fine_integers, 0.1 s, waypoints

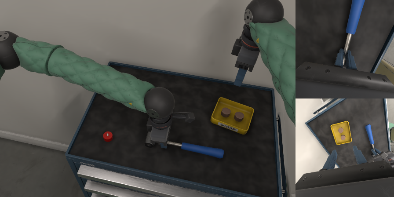R 817 -435 226, 0 0 -100, -100 8 0, 50. L 637 -266 14, 2 -12 -99, -99 -14 -1, 10. Camera 177 -386 817, 59 23 -77, 36 -93 0
81721,-43507,22568,-21248,23135,7,5048,63738,-26571,1393,23126,-20089,1484,1017

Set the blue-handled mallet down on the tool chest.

81748,-43469,22518,-21255,23129,6,5047,63773,-26588,1312,23185,-20026,1466,0
